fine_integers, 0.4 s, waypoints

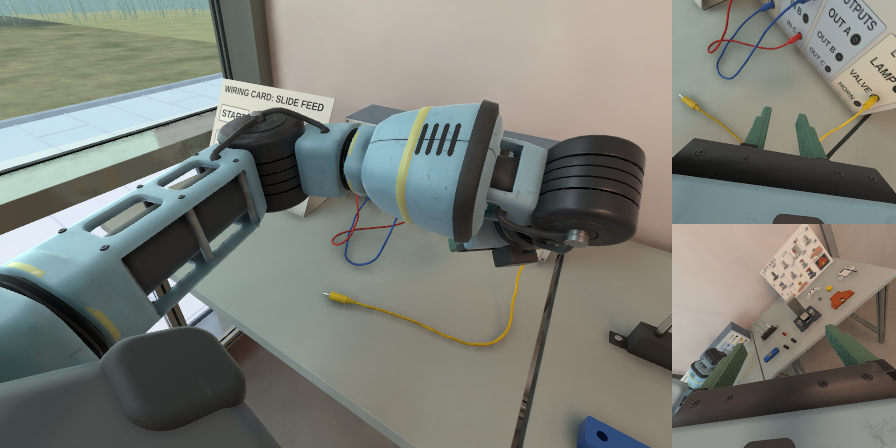R 191 -402 412, 91 4 -42, -15 -89 -42, 110. L 586 178 124, 41 48 -77, 77 -64 1, 35. Base. Head 45 36. Camera 193 61 422, 57 57 -59, 70 -71 0
19089,-40239,41236,-23744,5246,-15044,11000,58643,17777,12397,-24694,-11587,-8881,3544,0,0,0,7819,6343

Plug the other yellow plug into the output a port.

19091,-40223,41252,-23738,5249,-15055,11000,51275,22349,11720,-20719,-16138,-7398,3544,-5,-4,-1,7815,6339
